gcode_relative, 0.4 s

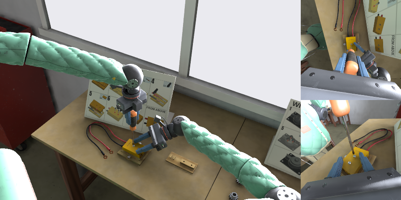R 582 -214 913, -39 83 -40, 91 42 0, 50. L 584 -195 1070, 0 0 -100, 80 -60 0, 29. Base. Camera -182 -423 1858, 74 15 -65, 21 -98 1

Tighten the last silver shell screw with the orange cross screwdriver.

T2 G91 G1 X0.6 Y-0.2 Z-9.5 A0.1 B0.0 C-26.7 S19.6
